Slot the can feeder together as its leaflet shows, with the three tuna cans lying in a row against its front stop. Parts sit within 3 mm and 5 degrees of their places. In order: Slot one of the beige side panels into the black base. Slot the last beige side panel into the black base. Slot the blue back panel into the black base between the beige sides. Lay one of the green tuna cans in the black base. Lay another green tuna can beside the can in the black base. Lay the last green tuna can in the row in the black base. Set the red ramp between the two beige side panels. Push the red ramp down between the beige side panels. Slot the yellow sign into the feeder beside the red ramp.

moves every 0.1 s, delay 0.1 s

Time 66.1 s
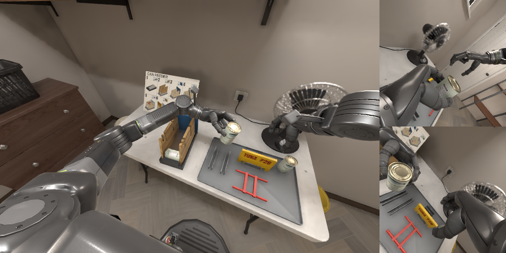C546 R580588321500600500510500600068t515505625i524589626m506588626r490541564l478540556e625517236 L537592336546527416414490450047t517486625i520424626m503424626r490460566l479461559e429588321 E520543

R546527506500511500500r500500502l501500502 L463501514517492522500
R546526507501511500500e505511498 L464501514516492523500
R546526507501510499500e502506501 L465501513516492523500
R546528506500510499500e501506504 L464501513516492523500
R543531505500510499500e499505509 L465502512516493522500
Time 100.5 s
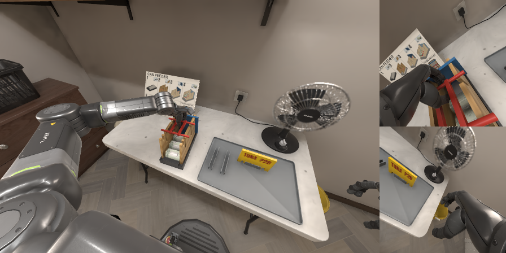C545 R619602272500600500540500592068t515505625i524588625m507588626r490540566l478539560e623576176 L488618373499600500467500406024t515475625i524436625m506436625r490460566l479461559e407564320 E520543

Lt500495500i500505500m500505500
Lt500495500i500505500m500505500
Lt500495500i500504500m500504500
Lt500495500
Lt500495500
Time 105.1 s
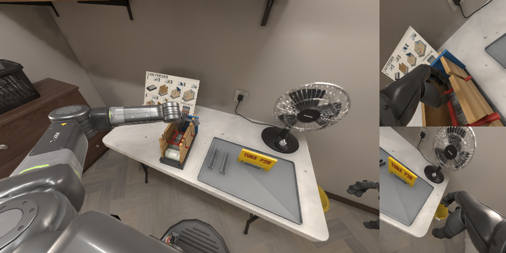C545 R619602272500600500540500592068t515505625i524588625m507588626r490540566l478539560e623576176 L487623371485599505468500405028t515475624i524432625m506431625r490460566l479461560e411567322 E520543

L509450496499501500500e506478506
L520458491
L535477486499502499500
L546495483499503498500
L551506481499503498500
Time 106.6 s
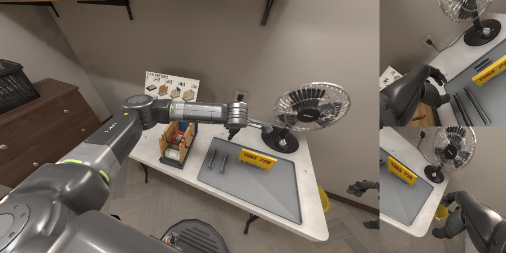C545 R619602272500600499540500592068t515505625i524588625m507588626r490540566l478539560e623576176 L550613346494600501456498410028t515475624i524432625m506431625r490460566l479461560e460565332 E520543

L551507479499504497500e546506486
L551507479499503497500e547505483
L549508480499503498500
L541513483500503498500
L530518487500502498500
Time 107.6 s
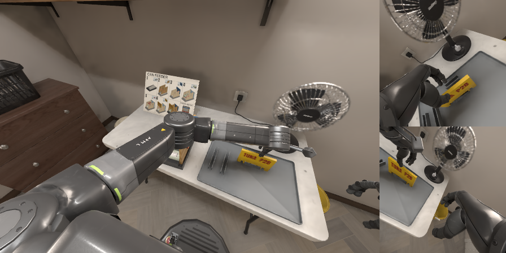C545 R618602272500600499540500592068t515505625i524588625m507588626r490540566l478539560e623576176 L583625334498600500449499414028t515475624i524432625m506431625r490460566l479461560e491572319 E520543

hold
L498508499
L498518498
L498523498e502510496
L499522499e502508496
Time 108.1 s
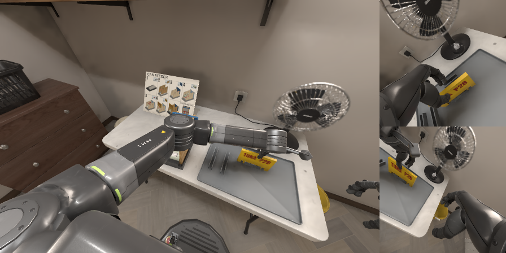C545 R618602272500600500540500592068t515505625i524588625m507588626r490540566l478539560e623576176 L583630333498600500449499414028t515475624i524432625m506431625r490460566l479461560e491575319 E520543

L499519500
L499515500
L499508500
hold
hold
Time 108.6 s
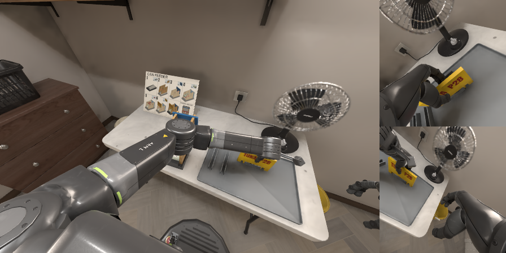C545 R618602272500600500540500592068t515505625i524588625m507588626r490540566l478539560e623576176 L583638333498600500449499414028t515475624i524432625m506431625r490460566l479461560e491578317 E520543

hold
Lt501488500i498506500m497506501
hold
Li498506500m498506501
Li499506500m500508500
Lt500498500i499506500m501507499
Lt499497500i499506500
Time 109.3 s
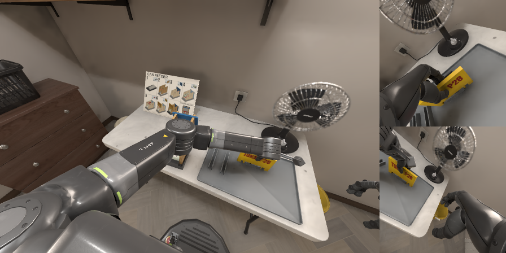C545 R618602272500600500540500592068t515505625i524588625m507588626r490540566l478539560e623576176 L583638333498600500449499414011t516464625i522438626m504439626r490460566l479461560e491578317 E520543

Lt499493499i499506500m500505498
Lt499490497i499506499m500507497
Lt499489496i499508498m500509496
Lt499490497m501510496
Lt498489496m501511495
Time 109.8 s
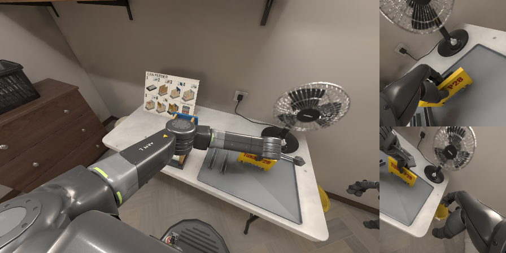C545 R618602272500600500540500592068t515505625i524588625m507588626r490540566l478539560e623576176 L583638333499600500449499414007t515465625i520442627m504444626r490460566l479461560e491578317 E520543

hold
hold
L499491501
L500482501
L500471501
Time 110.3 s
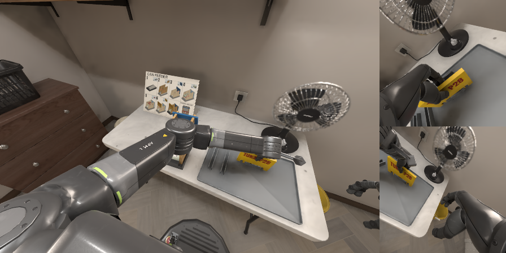C545 R618602272500600500540500592068t515505625i524588625m507588626r490540566l478539560e623576176 L583636333499600500449499414007t515466625i520443626m504445625r490460566l479461560e491578317 E520543

L497465501
L488458502e490479512
L477455503500499500500e480477517
L463460505500498500500e469481520
L452468506499498500500e460486521
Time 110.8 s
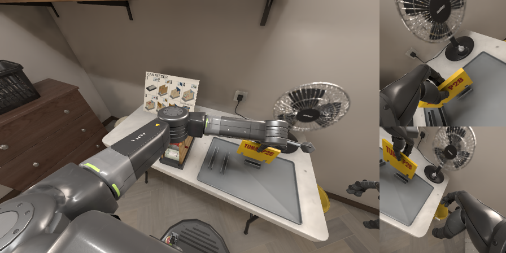C545 R618602272500600500540500592068t515505625i524588625m507588626r490540566l478539560e623576176 L577617334499600500450500413007t515466625i520443626m504445625r490460566l479461560e487569323 E520543

L448473507499498500500e455488519
L446474507500498500500e454489516
L446474506500498500500e453487513
L446475505499498501500
L446474506499498501500
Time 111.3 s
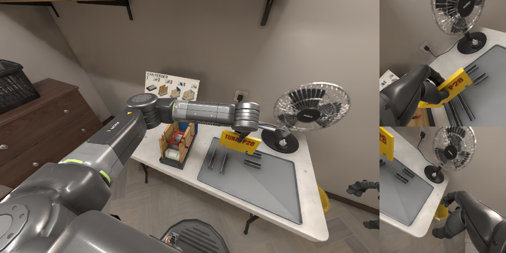C545 R619602272500600500540500592068t515505625i524588625m507588626r490540566l478539560e623576176 L551604337500600500453500412007t515466625i520443626m504445625r490460566l479461560e464563332 E520543

L446475506500498501500
L445476506500498500500
L444478506499498500500
L442481506499498501500e445489493
L441486506e443490488
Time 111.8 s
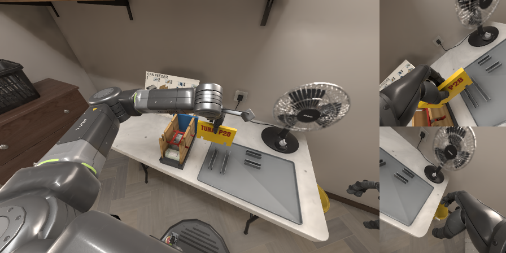C545 R619602272500600500540500592068t515505625i524588625m507588626r490540566l478539560e623576176 L524592340500600500456500410007t515466625i520443626m504445625r490460566l479461560e439558333 E520543

L441491507e442494483
L441494507500499500500e441498477
L441498507e441499471
L441499507
L446501506
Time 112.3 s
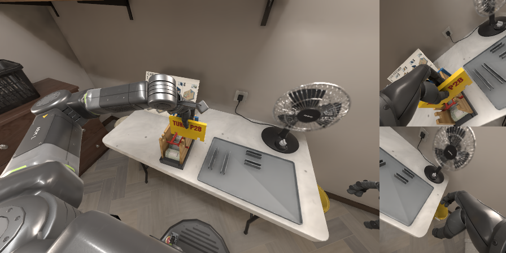C545 R619602272500600500540500592068t515505625i524588625m507588626r490540566l478539560e623576176 L495589343499600500457500409007t515466625i520443626m504445625r490460566l479461560e409556323 E520543

L455501505
L469504504
L483508503
L493507502
hold
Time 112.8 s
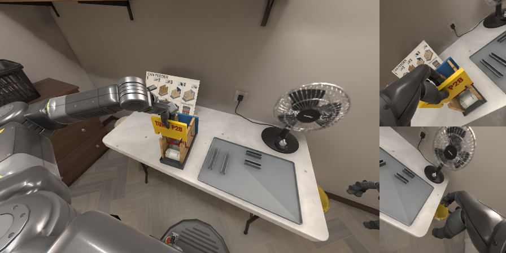C545 R619602272500600500540500592068t515505625i524588625m507588626r490540566l478539560e624576176 L478592345499600500457500410007t515466625i520443626m504445625r490460566l479461560e391556309 E520543

hold
hold
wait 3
L501500501
hold
hold
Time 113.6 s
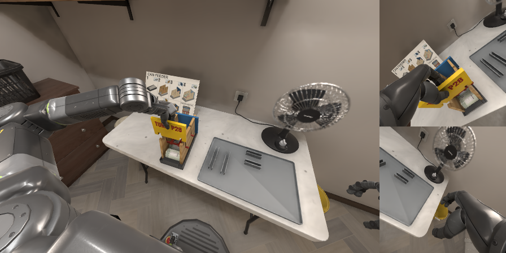C545 R619602272500600500540500592068t515505625i524588625m507588626r490540566l478539560e624576176 L478592345499600500457500410007t515466625i520443626m504445625r490460566l479461560e391556308 E520543

hold
L500498501498501499500
L501497501497502498500
L501500501
L501505501
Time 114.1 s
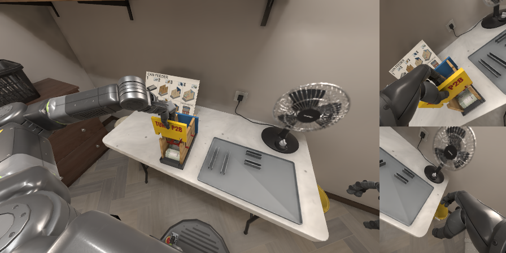C545 R619602272500600500540500592068t515505625i524588625m507588626r490540566l478539560e624576176 L479592346501600498456498410007t515466625i520443626m504445625r490460566l479461560e391556308 E520543

L501510500
L501513500
L500514501
L500515501
L499515501
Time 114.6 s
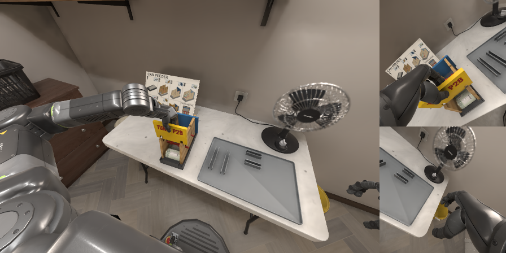C545 R619602272500600500540500592068t515505625i524588625m507588626r490540566l478539560e624576176 L479598346501600497456498410007t515466625i520443626m504445625r490460566l479461560e390558308 E520543

L499515500
L500514500
L500514500
L500514500
L500512500
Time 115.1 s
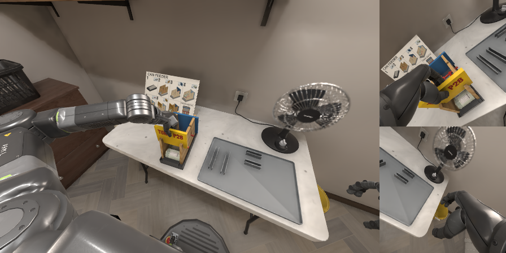C545 R619602272500600500540500592068t515505625i524588625m507588626r490540566l478539560e624576176 L479605345501600497456498410007t515466625i520443626m504445625r490460566l479461560e390560307 E520543

L500507501
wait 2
Lt498496499i500504499m500499500
L500500501t499499500i500501500
Lt500501500i500499500
L499497501t500501500i500499500
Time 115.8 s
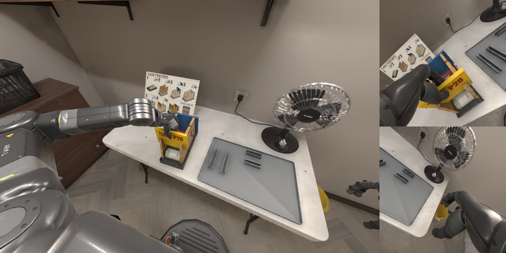C545 R619602272500600500540500592068t515505625i524588625m507588626r490540566l478539560e624576176 L479608346501600497456498410009t514468626i520443627m504444625r490460566l479461560e390561307 E520543

L499486500t500501500i499498500m500499500
L499472499t500502500i499497500m500498500
L498460494t500504499i499493499m500494500e498484500
L495456486t500508499i502489499m501489500
L492465475t500512499i503486499m501484500
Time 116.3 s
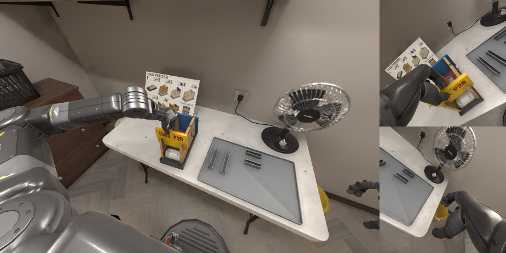C545 R619602272500600500540500592068t515505625i524588625m507588626r490540566l478539560e624576176 L478596344501600498456498410017t515471625i519438626m504440625r490460566l479461560e390558307 E520543

L489478469t500515500i503484500m501482500
L490488473t500510500i502489500m501488500
L492493482
L496497491i501499500m501498500
hold
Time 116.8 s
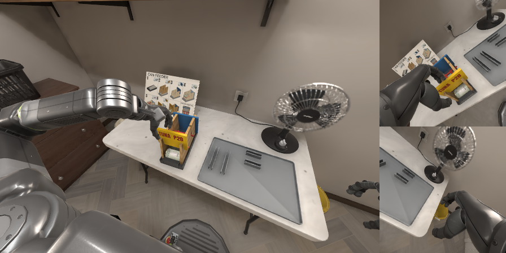C545 R619602272500600500540500592068t515505625i524588625m507588626r490540566l478539560e624576176 L474587332501600498456499410050t514486625i523420626m506421625r490460566l479461560e385554302 E520543

hold
hold
hold
hold
hold
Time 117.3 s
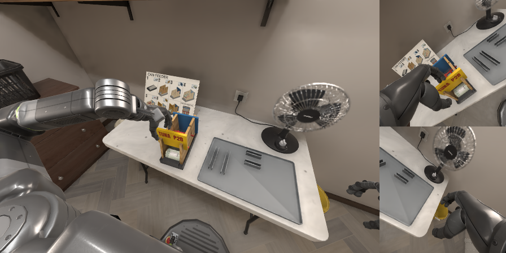C545 R619602272500600500540500592068t515505625i524588625m507588626r490540566l478539560e624576176 L474587331501600498456498410051t514486625i523421626m506421625r490460566l479461560e385553301 E520543

hold
hold
hold
hold
hold
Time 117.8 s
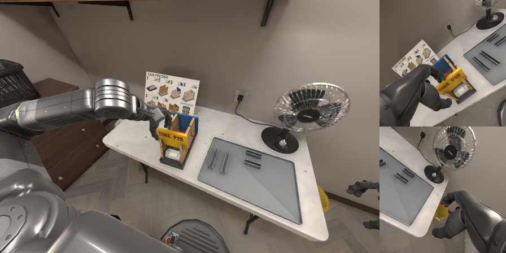C545 R619602272500600500540500592068t515505625i524588625m507588626r490540566l478539560e624576176 L474587331501600497456498410051t514486625i523421626m506421625r490460566l479461560e385553302 E520543

done
